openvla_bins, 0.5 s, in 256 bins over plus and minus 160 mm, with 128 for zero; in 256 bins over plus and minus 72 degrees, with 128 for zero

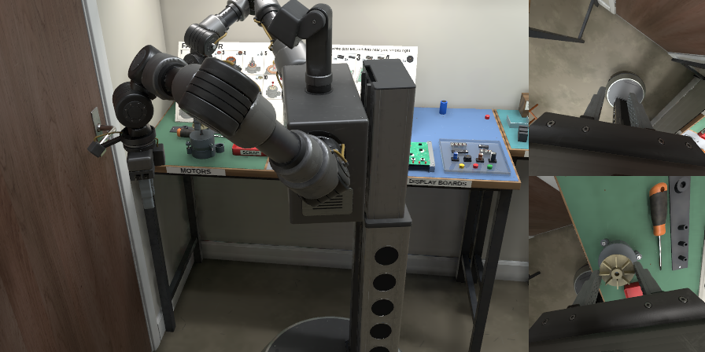R -211 -178 1959, -2 85 52, 19 -51 84, 58. L -241 42 1236, 5 86 52, -13 -51 85, 39. Base. Camera 962, -4 -86 -51

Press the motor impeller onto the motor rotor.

127 137 135 128 128 128 117 128 128 128 128 128 128 91 128 128 128
